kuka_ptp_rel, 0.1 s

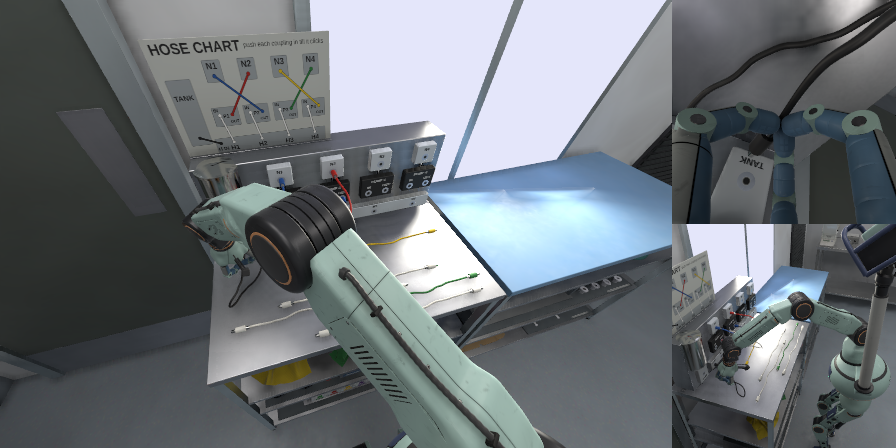R joints -34 50 68 -18 46 -41, 571 350 64, 25 -3 -97, 7 100 -1, 1, tips 0 -13 133, 6 3 133, -4 3 133. Torso joints 291. Base. Head -15 45. Camera 50 189 696, 68 -18 -71, -26 -97 0

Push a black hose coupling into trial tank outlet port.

PTP_REL {A1 0.63, A2 1.90, A3 -3.64, A4 0.80, A5 1.18, A6 -2.69}
GRIP(0.0)
